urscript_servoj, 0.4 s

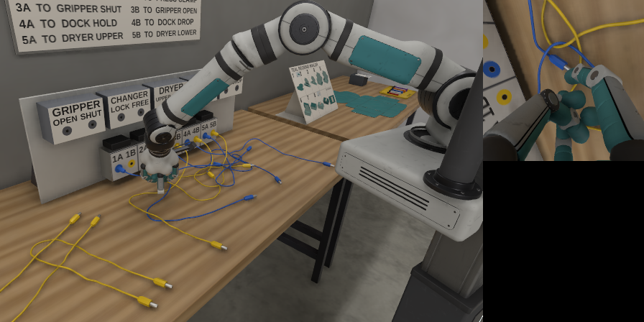R joints -48 66 69 -44 42 -43, 616 443 59, 47 -17 -87, -45 79 -41, 32, tips 0 29 99, 15 -5 147, 16 22 108, -9 13 147, 14 5 119. Torso joints 784. Base. Camera -252 791 593, 71 -54 -45, -57 -82 9
servoj([-0.8367, 1.1560, 1.2023, -0.7721, 0.7289, -0.7476])
rq_move(204)
set_thumb([0.000, 0.029, 0.099])
set_index([0.015, -0.005, 0.147])
set_middle([0.016, 0.022, 0.108])
set_ring([-0.009, 0.013, 0.147])
set_little([0.014, 0.005, 0.119])
set_torso([0.784])
set_base([0.000, 0.000, 0.0000])

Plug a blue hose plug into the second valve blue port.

servoj([-0.8000, 1.2483, 1.0741, -0.7393, 0.7687, -0.7718])
set_thumb([0.000, 0.028, 0.100])
set_ring([-0.010, 0.013, 0.147])
set_little([0.016, 0.005, 0.116])
set_base([0.000, 0.000, -0.0003])
